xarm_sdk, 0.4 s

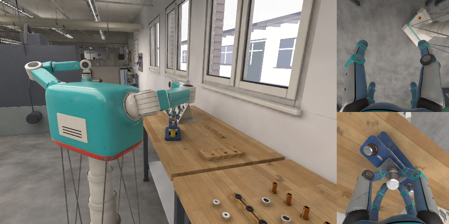R 564 -126 153, -4 0 -100, 85 53 -3, 32, tips 0 -22 123, 23 0 123, 0 23 123, -23 0 123. L 291 402 277, 0 0 -100, 0 -100 0, 126, tips 0 73 123, 73 0 123, 0 -73 123, -73 0 123. Base. Camera -608 -738 529, 84 47 -26, 49 -87 1
right.set_servo_cartesian([563.6, -126.2, 152.5, -178.2, -1.4, 121.7])
right.set_gripper_position(213)
right.move_thumb(0.0, -22.4, 123.0)
right.move_index(23.1, 0.0, 123.1)
right.move_middle(0.0, 22.6, 123.5)
right.move_ring(-23.2, 0.0, 123.0)
left.set_servo_cartesian([291.3, 402.3, 277.1, -179.9, 0.0, 0.0])
left.set_gripper_position(850)
left.move_thumb(0.0, 72.7, 123.1)
left.move_index(72.8, 0.0, 123.1)
left.move_middle(0.0, -72.8, 123.1)
left.move_ring(-72.8, 0.0, 123.1)
base.move(0.0, 0.0, 0.0)

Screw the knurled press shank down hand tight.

right.set_servo_cartesian([563.6, -126.2, 152.3, -178.2, -1.4, 121.6])
right.set_gripper_position(110)
right.move_thumb(0.0, -15.0, 123.0)
right.move_index(15.7, 0.0, 123.1)
right.move_middle(0.0, 13.6, 123.5)
right.move_ring(-16.1, 0.0, 123.0)
left.set_servo_cartesian([291.3, 402.2, 277.1, -179.9, 0.0, 0.0])
